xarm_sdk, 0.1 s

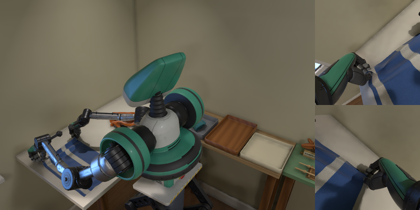R 688 -26 24, 2 0 -100, 100 7 2, 1, tips 16 41 123, 21 56 125, 4 57 125, -12 52 122, -28 54 109. L 686 209 23, 2 0 -100, -100 5 -2, 0, tips 15 -39 122, 21 -54 125, 4 -54 124, -12 -50 122, -27 -52 110. Base. Camera -534 752 1072, 52 -68 -51, -80 -60 0
right.set_servo_cartesian([688.4, -26.5, 24.3, 178.8, -0.2, 93.9])
right.set_gripper_position(7)
right.move_thumb(15.8, 40.6, 122.7)
right.move_index(20.7, 56.2, 124.8)
right.move_middle(4.1, 56.6, 124.5)
right.move_ring(-12.4, 52.4, 121.8)
right.move_little(-27.8, 54.2, 109.4)
left.set_servo_cartesian([686.3, 208.6, 23.4, -179.1, 0.2, -93.1])
left.set_gripper_position(0)
left.move_thumb(15.5, -39.3, 122.5)
left.move_index(21.2, -54.1, 124.7)
left.move_middle(3.8, -54.0, 123.9)
left.move_ring(-12.1, -50.0, 121.7)
left.move_little(-27.1, -51.9, 109.6)
base.move(0.0, 0.0, 0.0)

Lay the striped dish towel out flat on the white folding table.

right.set_servo_cartesian([682.3, -27.3, 40.8, 177.7, -0.2, 93.9])
right.set_gripper_position(0)
right.move_thumb(15.9, 47.4, 120.3)
right.move_index(20.2, 51.5, 123.5)
right.move_middle(4.2, 53.8, 123.4)
right.move_ring(-12.4, 51.6, 121.8)
right.move_little(-27.7, 53.9, 109.3)
left.set_servo_cartesian([681.7, 209.2, 40.0, -178.1, -0.1, -93.1])
left.move_thumb(16.5, -46.3, 120.5)
left.move_index(20.2, -48.1, 122.7)
left.move_middle(3.8, -52.7, 123.3)
left.move_ring(-12.1, -49.9, 121.7)
left.move_little(-27.0, -51.8, 109.6)
base.move(0.0, 0.2, 0.0)
